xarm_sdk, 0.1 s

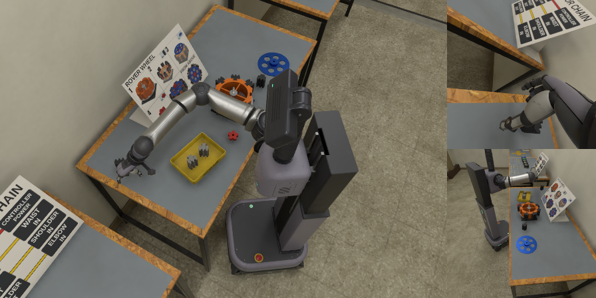R 615 -78 895, -1 1 -100, 97 26 0, 50, tips 12 -4 104, 12 82 105, 5 36 62, -8 34 55. Base. Camera 308 511 2104, -5 -49 -87, -100 10 1
arm.set_servo_cartesian([615.3, -77.8, 894.8, -179.7, -0.4, 105.1])
arm.set_gripper_position(529)
arm.move_thumb(12.5, -3.6, 104.3)
arm.move_index(12.0, 82.0, 105.2)
arm.move_middle(5.2, 36.4, 62.0)
arm.move_ring(-8.3, 33.9, 55.2)
base.move(0.0, 0.0, 0.0)

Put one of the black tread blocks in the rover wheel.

arm.set_servo_cartesian([647.0, -135.4, 891.3, -180.1, -0.2, 101.1])
arm.set_gripper_position(527)
arm.move_thumb(12.6, -3.0, 104.3)
arm.move_index(12.1, 81.4, 105.3)
arm.move_middle(5.2, 36.7, 61.5)
arm.move_ring(-8.3, 33.9, 55.3)
base.move(-0.1, 0.0, 0.0)
